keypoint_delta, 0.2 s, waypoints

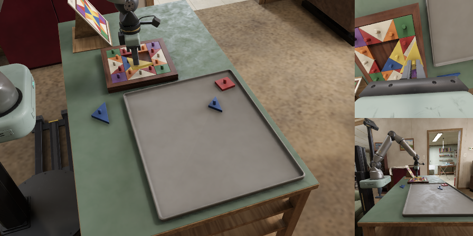R -181 703 997, 0 100 0, 15 0 -99, 11. Base. Camera 800, -3 71 70, 100 5 0

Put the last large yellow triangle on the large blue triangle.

R497499524497500489499500512 B500500500
